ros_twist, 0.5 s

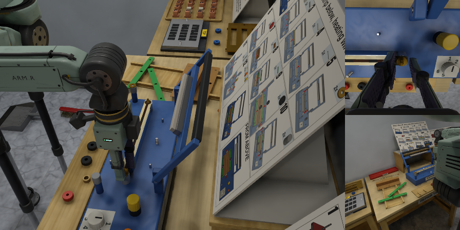R 597 -352 107, 0 0 -100, -1 -100 0, 26. Base. Camera 793 -822 660, -13 76 -64, 99 14 -4

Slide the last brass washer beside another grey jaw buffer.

twist: {linear: {x: 0.001, y: 0.001, z: -0.005}, angular: {x: 0.00, y: 0.00, z: 0.00}}
gripper: {position: 0.026}
cmd_vel: {linear: {x: 0.000, y: 0.000}, angular: {z: 0.000}}
